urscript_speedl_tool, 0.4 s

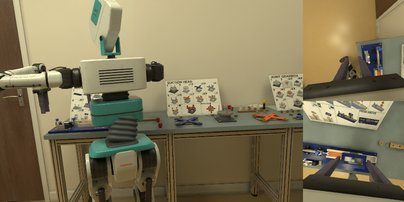R -373 291 1453, 0 99 15, 100 0 -1, 106. L -671 266 1307, 0 100 0, 2 0 100, 38. Base. Camera 434, -1 18 98, 100 5 0

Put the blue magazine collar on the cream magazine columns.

speedl(in_tool([0.007, 0.000, -0.035, 0.01, -0.09, 0.00]), a=5) # right
rq_move(44) # right
speedl(in_tool([0.000, 0.000, 0.000, 0.00, 0.00, 0.00]), a=5) # left
rq_move(179) # left
set_base([0.000, 0.000, 0.000])
